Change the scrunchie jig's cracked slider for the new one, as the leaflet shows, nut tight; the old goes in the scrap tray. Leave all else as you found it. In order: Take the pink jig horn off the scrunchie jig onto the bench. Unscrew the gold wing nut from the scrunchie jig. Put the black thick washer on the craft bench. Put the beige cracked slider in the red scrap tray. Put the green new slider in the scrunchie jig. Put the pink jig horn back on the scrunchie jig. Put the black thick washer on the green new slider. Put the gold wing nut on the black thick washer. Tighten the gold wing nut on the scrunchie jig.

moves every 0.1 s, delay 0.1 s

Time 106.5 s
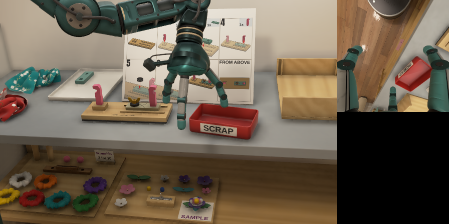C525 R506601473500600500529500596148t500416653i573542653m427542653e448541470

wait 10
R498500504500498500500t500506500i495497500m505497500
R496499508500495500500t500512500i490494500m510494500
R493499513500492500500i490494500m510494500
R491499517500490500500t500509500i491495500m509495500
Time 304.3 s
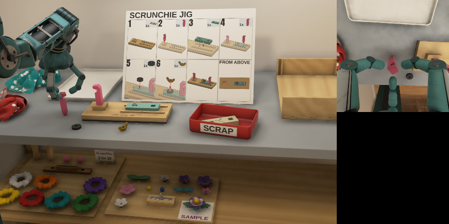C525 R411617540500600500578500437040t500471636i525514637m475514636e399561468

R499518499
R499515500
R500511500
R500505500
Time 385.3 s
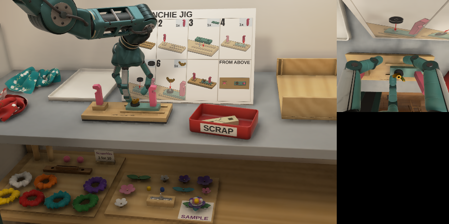C525 R464617540500600499577500436056t500465652i531518652m467519653e430543487

R503500506
R504500505m506497499
R505500505
R506499504
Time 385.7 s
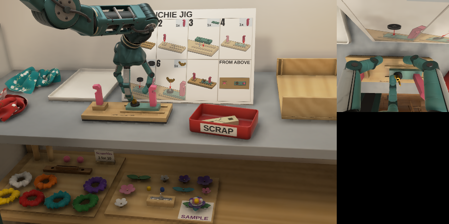C525 R465617543500600499577500436055t500465652i531518652m469518653e432541489

R507499503
R507500501
R507500500
R500500501
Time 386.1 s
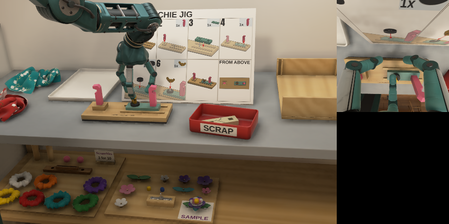C525 R467617543499600499577500436053t500465652i531518652m471517652e435538491

Rm502499499
hold
Rm497502500
Rm496502501
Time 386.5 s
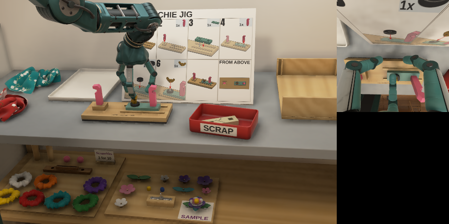C525 R467617544500600500577500436051t500465652i531518652m473516651e434539491

hold
R500500500m497502501
R502500499
R504500498
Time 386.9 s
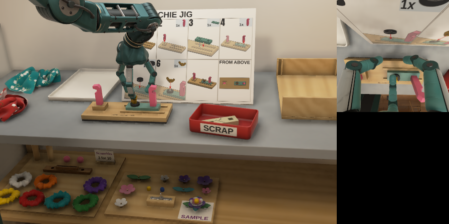C525 R467617544500600500577500436054t500465652i531518652m470518652e435538491

R506500498
R500500500
R500500501
hold
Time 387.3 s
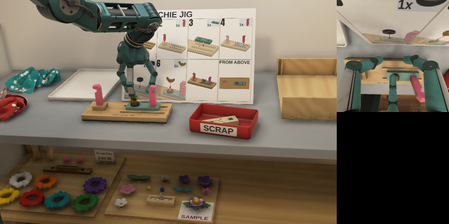C525 R467618544500600500577500436054t500465652i531518652m469518652e435538491

hold
hold
Rm501500500
Rt500501500m501499500
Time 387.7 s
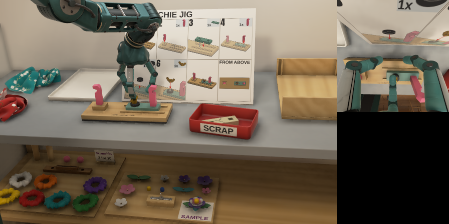C525 R468618544500600500577500436055t500465652i531518652m468518653e435538491

R501498501t500505500i496498500m505497500
R501496501
R500494501t500505500m505497500
R499492499t500501500i499500500m501499500
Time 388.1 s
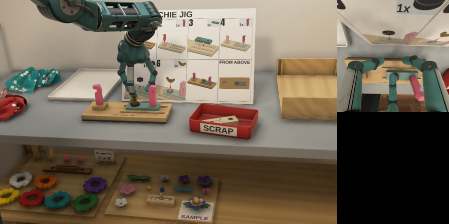C525 R468616544500600500577500436047t500469652i528516652m472516653e435538491

R498490497500498500500t500504499i495497499m505497498
R498490494500497500500t500501500i500500501m501500500
R499494490500495500500i499500500m502499500
R501497487500493500500t500499501i500500501m499501501
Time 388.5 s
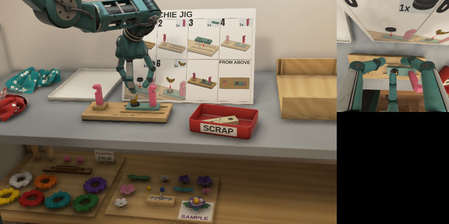C525 R467612542500600500579500439041t500472652i526515652m475514652e433540489

R501499484500492500500
R501500483500491500500
R501501484499491500500
R501501485499491501500
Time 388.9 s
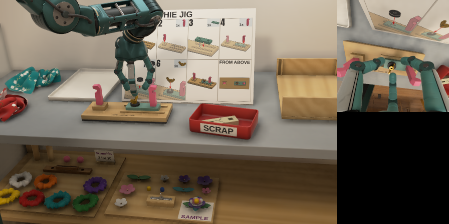C525 R468612535501600500586500449042t500471653i526515653m475515653e432543485

R500505489500493501500
R500509493500496500500
R500512495
R500512498
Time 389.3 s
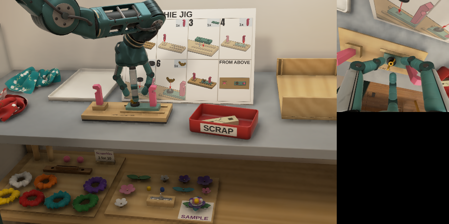C525 R468615531500600500591500457042t500471653i526515653m475515653e433543484

R500509500
R499506500
R499504500
hold
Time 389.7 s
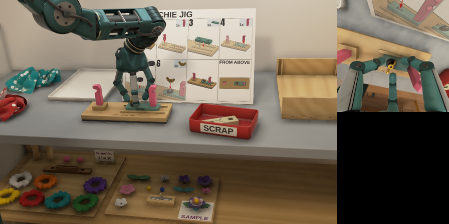C525 R468618531500600500590500457042t500471653i526515653m475515653e434542484

hold
R499499500t500502500i498499500m501499500
R499498500t500506500i495497500m505497500
hold
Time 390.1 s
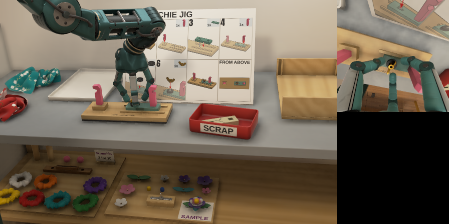C525 R467618531500600500590500457040t500472653i525514653m475514653e433542484

Rt500506500i495497500m505497500
R499500499t500506500i495497500m505497500
Rt500506500i495497500m505497500
R500500500t500506500i495497500m505497500
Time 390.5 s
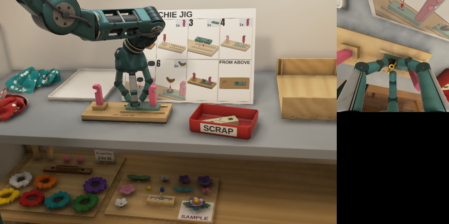C525 R467618530500600500590500457026t500479653i519511653m481511653e433543484

Rt500506500i495497500m505497500
Rt500506500i495497500m505497500
Rt500501499i494497499m505497499
Ri494497499m505497500
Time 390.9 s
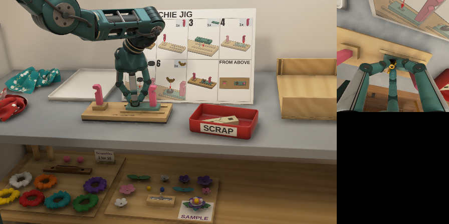C525 R467618531500600500590500457015t500485654i514508653m486508653e433543484

Ri494496499m501499499
Ri494497499
Rt500506498i493496496m507496496
Rt500513494i486492490m516491491
Rt500516492i482490487m520489488
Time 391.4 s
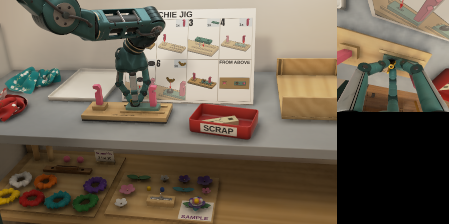C525 R468618531500600500590500457013t500483653i511506654m487508653e433543484

hold
hold
R499500500500502500500t500514493
R499500499500503500500
R499499499500504500500t500515492i481489487m521488487
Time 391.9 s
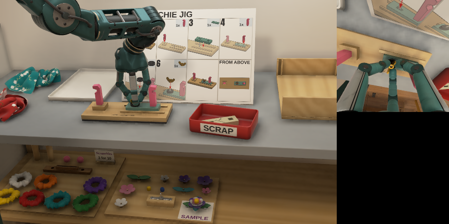C525 R468618531501600499590499456012t500484652i511506653m487508653e433543484

R498499499501506501500t500517491i479488485m523487485
R498499499501507501500t500519490i477487483m525485483
R498499499500507501500t500520489i476486482m526485482
R498499499500508500500i481489486
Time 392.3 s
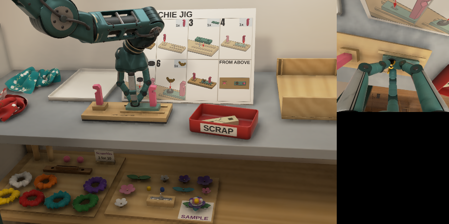C525 R468618530500600500586500448009t500485652i507504651m487508653e432544483

R498499499500508500500
R498499499501508500500
R497498499501508501500
R497498500501508501500i484490489m526484482
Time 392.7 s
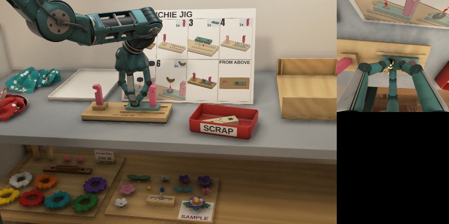C525 R468618530501600500579499439005t500484652i505503649m490506652e430546481

R498502499500508500500t500516491i483490487m520489486
R498502500500508500500
R498502500500508501500
R498502500500508501500
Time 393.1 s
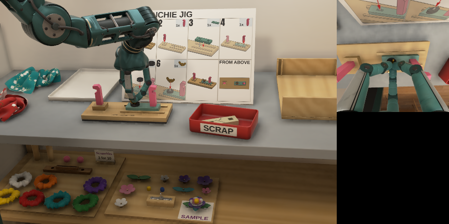C525 R468617530501600500572500430000t500490650i505503650m493504650e428547479

R498502500500508500500
R498502500500508500500
R498502500500507500500
R498502500500505500500
